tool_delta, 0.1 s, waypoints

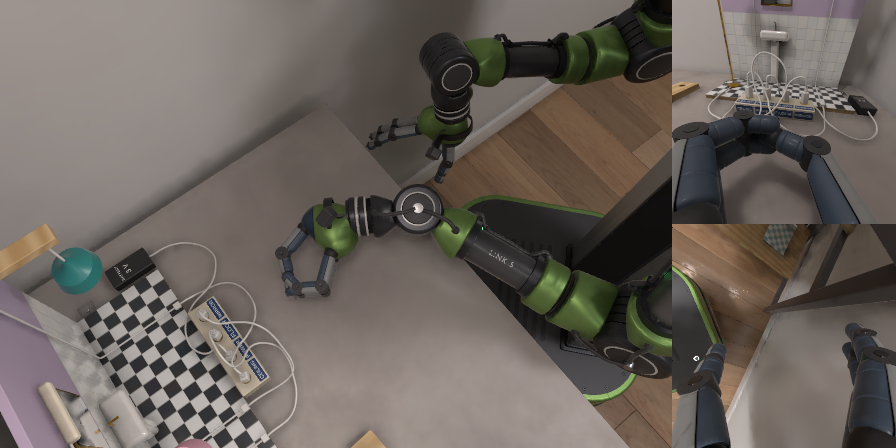R 118 1007 548, -46 88 -8, -85 -41 32, 126, tips 0 -75 146, 12 74 147, -12 74 147. L -104 853 260, -72 12 -68, -68 3 73, 0, tips 0 -25 128, 12 -12 120, -12 -13 120. Camera 1684, -2 92 38, 100 2 0

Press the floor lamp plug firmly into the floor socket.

R500500500501500500500 L514494504500490494500t500523516i500500493m500501493
